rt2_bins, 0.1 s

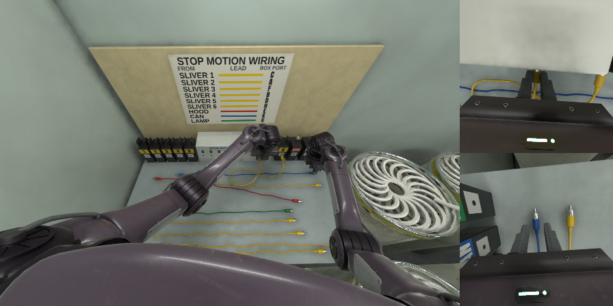R 588 -318 40, 5 -26 -96, -98 -19 0, 26. L 594 -55 70, 24 5 -97, 19 -98 -1, 13. Base. Head 10 52. Camera 127 11 679, 61 11 -79, 17 -98 0

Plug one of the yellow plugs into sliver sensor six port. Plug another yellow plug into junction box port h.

0 128 128 128 128 128 128 194 129 128 128 128 128 128 254 128 128 128 128 128
